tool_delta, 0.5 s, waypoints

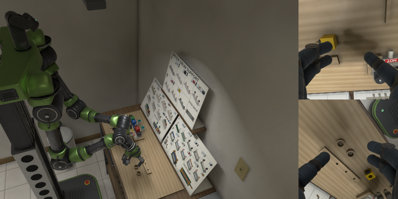R -54 1186 812, -1 100 1, -97 -1 23, 57, tips 0 -37 145, 12 37 146, -12 37 147. L -106 1243 1042, 8 100 -3, -12 4 99, 48, tips 0 33 146, 12 -32 147, -12 -32 147. Base. Camera 1353, 2 65 76, 100 -4 0

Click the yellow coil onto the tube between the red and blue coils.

R534491512500501506500t500500500i500500500m500500500 L484448550497508479499t500500501i500500500m500500500 B500500500
